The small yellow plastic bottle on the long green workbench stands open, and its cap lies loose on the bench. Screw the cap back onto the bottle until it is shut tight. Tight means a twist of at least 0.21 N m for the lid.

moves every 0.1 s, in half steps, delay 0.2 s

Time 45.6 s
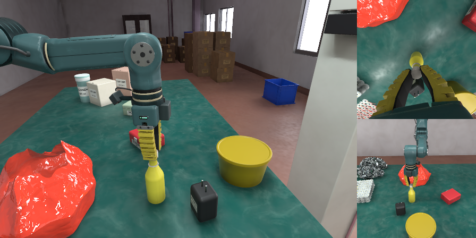C525 R485570358500600500512500599018e410506364

R502506500
R500506500
R498506500
R500508500
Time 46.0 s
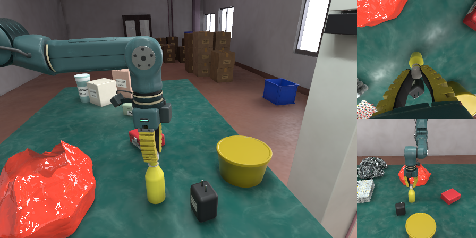C525 R485572358500600500512500599018e411506364

R500508500
R500506500
hold
hold
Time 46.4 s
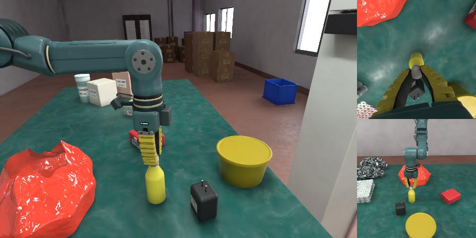C525 R485574358500600500512500599018e411507364

R498504500500508500500
R498504500500518500500
R498504500500528500500
R498504500500534500500
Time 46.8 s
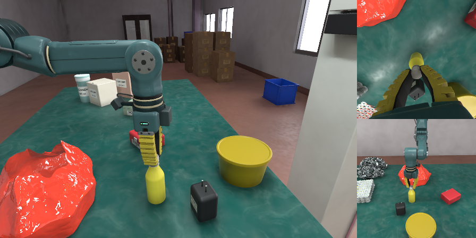C525 R485574357500600500515500599018e411507364

R498504500500538500500
R498504500500540500500
R498504500500540500500
R498504502500538500500
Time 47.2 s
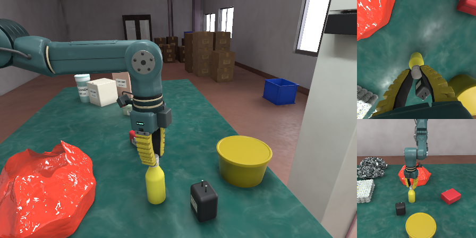C525 R485574357500600500538500592018e411507364

R498504502500538500500
R498504500500540500500
R498504500500540500500
R498504500500540500500
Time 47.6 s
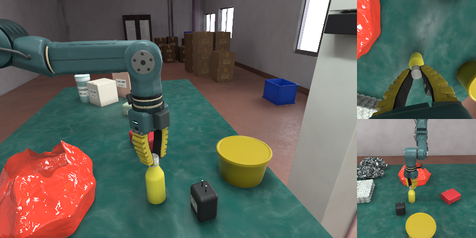C525 R485574358501600500563500577018e411507364

R498504500500538500500
R498504500500538500500
R498504500500540500500
R498502500500540502500
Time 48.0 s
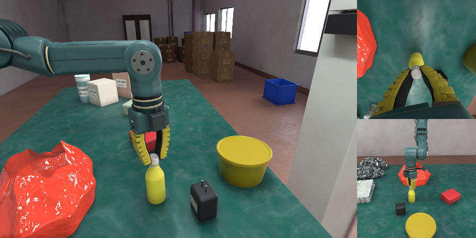C525 R485574357501600500583500555018e410507364

R498502502500540502500
R498504502500540500500
R498504500502538500500
R498504500502538500500
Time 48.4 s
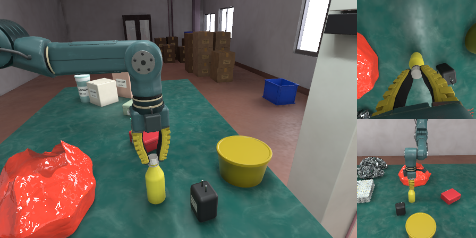C525 R485574357500600499596500528018e411507364

R500504500500538500500
R500504502500540500500
R500504500500540500500
R498504500500538500500
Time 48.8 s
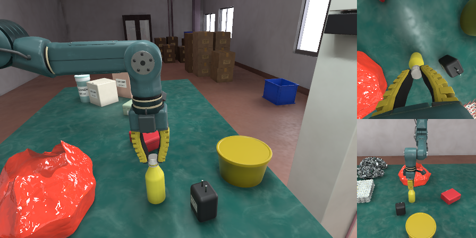C525 R485574357500600500600500499018e411507364

R498504500500538500500
R498504500500540500500
R498504500500540500500
R498504500500538500500
